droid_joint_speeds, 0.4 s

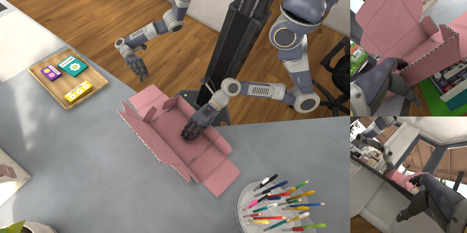R joints -69 -22 90 59 115 -105 -118, 322 -224 739, 30 81 -50, 18 47 87, 96, tips 15 -12 123, 21 106 124, 4 107 125, -13 107 121, -28 104 102. L joints -84 -37 36 119 159 58 -119, 379 132 753, 22 -2 -97, -97 8 -22, 96, tips 15 12 123, 21 -106 124, 4 -106 125, -12 -106 121, -28 -103 103. Torso joints 531. Base. Camera 808 282 1554, -45 -26 -86, -65 75 11

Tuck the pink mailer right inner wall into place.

[-0.74, 0.07, 0.31, -0.88, 0.27, -0.04, -0.67, 0.00, 0.000, 0.000, 0.000, 0.000, 0.000, 0.000, 0.000, 0.000, 0.000, 0.000, 0.000, 0.000, 0.000, 0.000, 0.000, 0.02, 0.01, -0.05, -0.09, -0.06, -0.08, 0.07, 0.00, 0.000, 0.000, 0.000, 0.000, 0.000, 0.000, 0.000, 0.000, 0.000, 0.000, 0.000, 0.000, 0.000, 0.000, 0.000, 0.000, 0.000, 0.000, 0.000]
